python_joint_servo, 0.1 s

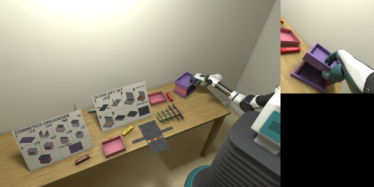R joints 24 12 71 23 -35 -14, 646 -310 909, 41 3 -91, 91 7 41, 23, tips 16 28 124, 24 66 125, 6 65 125, -10 42 58, -22 41 52. Torso joints 451. Base. Camera 20 846 1981, 55 -47 -69, -67 -75 -2
arm.servo_j([0.420, 0.204, 1.239, 0.400, -0.605, -0.250])
arm.gripper.move(0.023)
arm.move_thumb(0.016, 0.028, 0.124)
arm.move_index(0.024, 0.066, 0.125)
arm.move_middle(0.006, 0.065, 0.125)
arm.move_ring(-0.010, 0.042, 0.058)
arm.move_little(-0.022, 0.041, 0.052)
torso.move(0.451)
base.move(0.000, 0.000, 0.000)

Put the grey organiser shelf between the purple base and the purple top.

arm.servo_j([0.417, 0.205, 1.252, 0.395, -0.613, -0.243])
arm.move_thumb(0.015, 0.028, 0.124)
arm.move_index(0.024, 0.066, 0.126)
arm.move_middle(0.007, 0.066, 0.125)
arm.move_ring(-0.009, 0.039, 0.062)
arm.move_little(-0.021, 0.040, 0.058)
